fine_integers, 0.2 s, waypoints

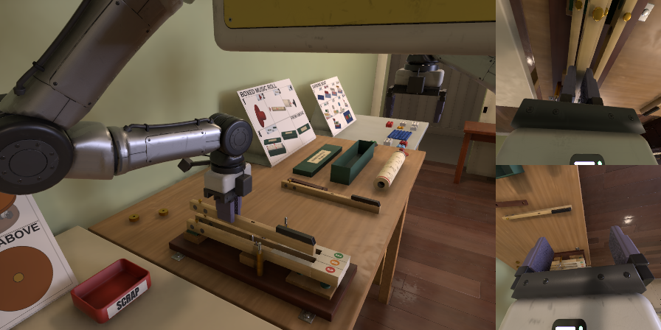R 517 24 271, 0 0 -100, 0 -100 0, 94. L 128 298 106, -1 2 -100, 100 -1 -1, 12. Camera -351 -65 455, 78 51 -37, 54 -84 -1
51719,2370,27060,31414,-5,4,9400,12777,29839,10570,-22141,-22002,-181,1202

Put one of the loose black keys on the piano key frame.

51716,2347,27034,31411,-10,5,9400,12797,29885,10404,-22149,-22009,-183,772
